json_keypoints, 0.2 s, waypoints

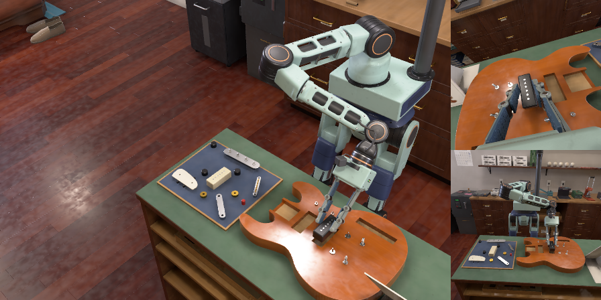R 544 213 937, 72 -1 -70, -2 -100 0, 34. Base. Camera 1390 715 2097, -51 -54 -67, -68 73 -7
{"arm": {"points": [458.2, 214.2, 1020.7, 544.8, 239.9, 937.2, 543.9, 185.7, 937.1]}, "base": [0.0, 0.0, 0.000]}

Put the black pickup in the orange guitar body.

{"arm": {"points": [457.1, 214.6, 1014.4, 545.8, 235.8, 933.3, 545.1, 191.7, 932.9]}, "base": [-0.1, -0.1, 0.000]}
